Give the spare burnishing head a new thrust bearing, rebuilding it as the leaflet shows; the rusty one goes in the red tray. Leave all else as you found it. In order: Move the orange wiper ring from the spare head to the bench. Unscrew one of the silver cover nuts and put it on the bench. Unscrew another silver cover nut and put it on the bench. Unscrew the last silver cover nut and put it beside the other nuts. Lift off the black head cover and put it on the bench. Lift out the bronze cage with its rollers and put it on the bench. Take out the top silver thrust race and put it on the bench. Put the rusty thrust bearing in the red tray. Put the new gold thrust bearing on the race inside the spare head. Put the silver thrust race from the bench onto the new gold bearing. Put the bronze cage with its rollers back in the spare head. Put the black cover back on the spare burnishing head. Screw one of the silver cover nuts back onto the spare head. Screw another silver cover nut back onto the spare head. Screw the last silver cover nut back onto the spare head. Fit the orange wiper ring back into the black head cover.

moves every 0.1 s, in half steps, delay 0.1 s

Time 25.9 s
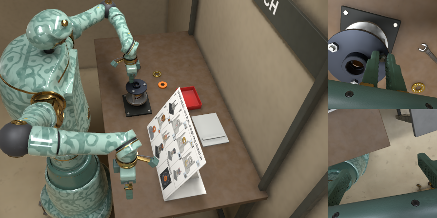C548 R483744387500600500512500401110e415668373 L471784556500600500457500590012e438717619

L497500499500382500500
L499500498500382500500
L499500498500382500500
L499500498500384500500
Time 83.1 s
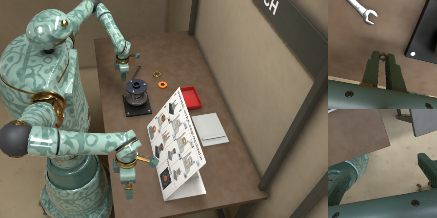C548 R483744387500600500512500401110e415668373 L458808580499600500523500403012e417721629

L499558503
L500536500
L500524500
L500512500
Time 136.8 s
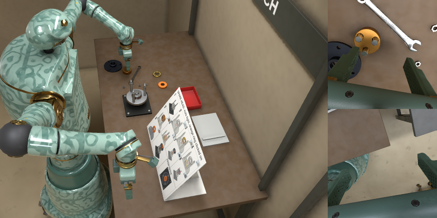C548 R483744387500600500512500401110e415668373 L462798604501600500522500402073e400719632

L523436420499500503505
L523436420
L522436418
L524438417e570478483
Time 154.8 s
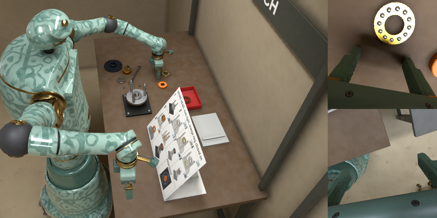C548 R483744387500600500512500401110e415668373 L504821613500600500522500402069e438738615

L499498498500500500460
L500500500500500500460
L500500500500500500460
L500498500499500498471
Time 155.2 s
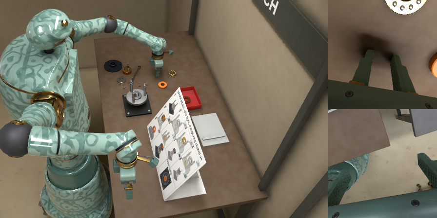C548 R483744387500600500512500401110e415668373 L504821613500600500522500402011e438739615

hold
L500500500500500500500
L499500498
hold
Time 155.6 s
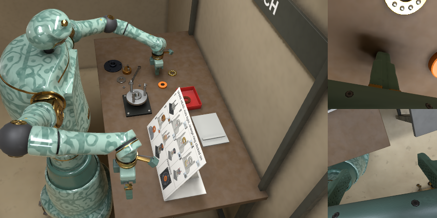C548 R483744387500600500512500401110e415668373 L504821612500600500522500402000e437739615

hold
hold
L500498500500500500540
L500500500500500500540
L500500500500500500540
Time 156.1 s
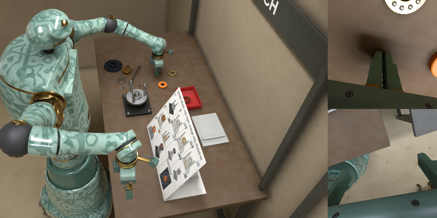C548 R483744387500600500512500401110e415668373 L504821613500600500522500402034e438738615

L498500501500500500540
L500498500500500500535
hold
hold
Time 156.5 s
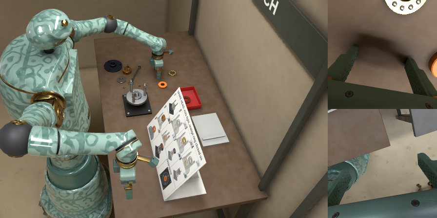C548 R483744387500600500512500401110e415668373 L505821613500600500522500402078e438739615

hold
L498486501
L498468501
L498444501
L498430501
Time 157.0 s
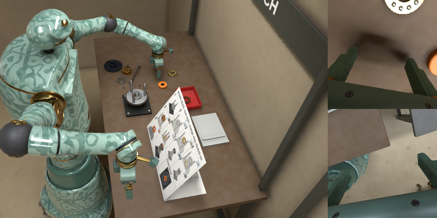C548 R483744387500600500512500401110e415668373 L504816613500600500522500402078e436735617

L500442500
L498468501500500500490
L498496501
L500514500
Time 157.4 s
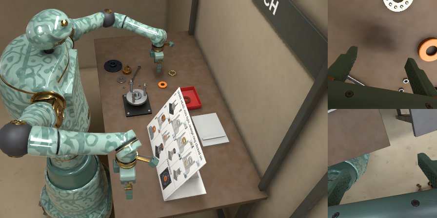C548 R483744387500600500512500401110e415668373 L504806613501600500522500402069e435732619

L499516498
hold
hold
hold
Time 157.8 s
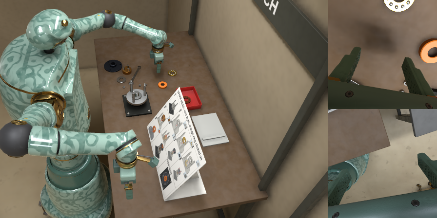C548 R483744387500600500512500401110e415668373 L504809613500600500522500402068e435733618

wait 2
L500488500
L500474500
L500452500
L501430502
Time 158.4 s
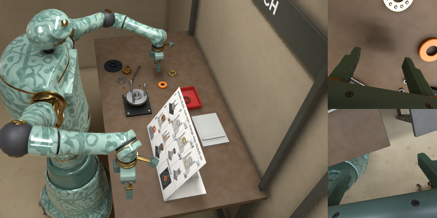C548 R483744387500600500512500401110e415668373 L504805613500600500522500402068e434731619

L507414501
L517408498
L524414499
L527426500
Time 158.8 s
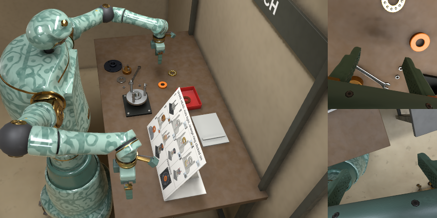C548 R483744387500600500512500401110e415668373 L507787613501600500522500402068e436724620

L522448500
L513468500e518480491
L506484499
hold
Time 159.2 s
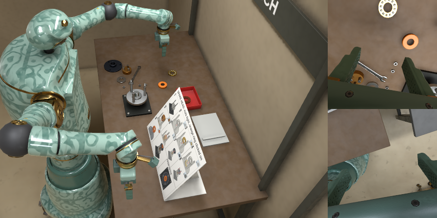C548 R483744387500600500512500401110e415668373 L511777613500600500522500402068e439720618

L498500501
hold
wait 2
L496500502500498500500
L492500506 B501500497
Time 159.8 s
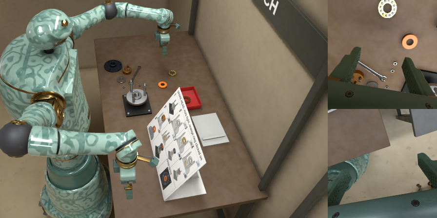C548 R483744387500600500512500401110e415668373 L511777613500600500522500402068e439720618

L486498512500498500500 B501500494
L480498514500496500500 B502501491
L473498518500494500500 B503501488
L467500523500494500500 B503501485
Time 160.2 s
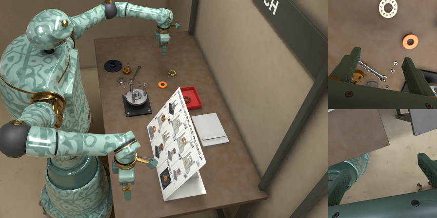C548 R482744385500600500510500400110e413668372 L511777613501600500523500403068e439719620

L462500528501494502500 B504501482
L457500530501492502500 B504501480
L455500531500492500500 B504501479
L452500533500492500500 B505501478
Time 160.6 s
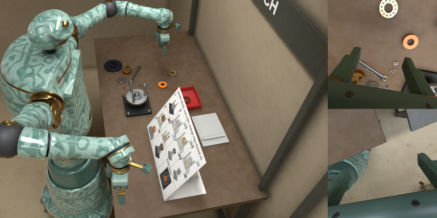C548 R477744381500600500504500400110e407668372 L511777613500600500522500403068e439719623

L451498536498490501500 B505501478
L452500535498490501500 B505501478
L452500533500490500500 B505501477
L453500532500492500500 B505501478
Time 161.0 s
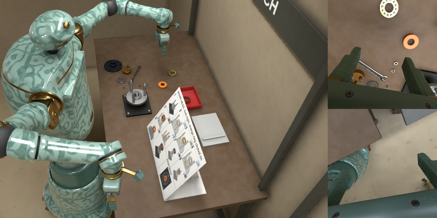C548 R472744376500600500498500400110e401668371 L511777613501600500523500403068e439718626

L455498531501492502500 B505501480
L461498528501492502500 B504501481
L466500526498494501500 B503500483
L470500521498496501500 B503500486
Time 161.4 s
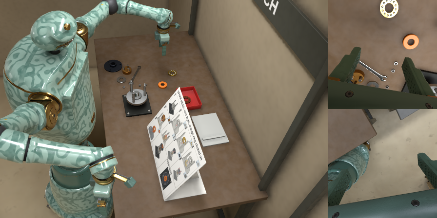C548 R466744372500600500492500400110e396668371 L511777613500600500522500403068e440718627

L474498515500496500500 B503501489
L483500511500496500500 B502501492
L491500509 B501500495
hold
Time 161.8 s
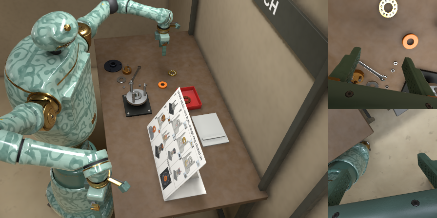C548 R464744370500600500489500401110e394668371 L511777613500600500522500403068e440717627

L497498499
hold
hold
hold
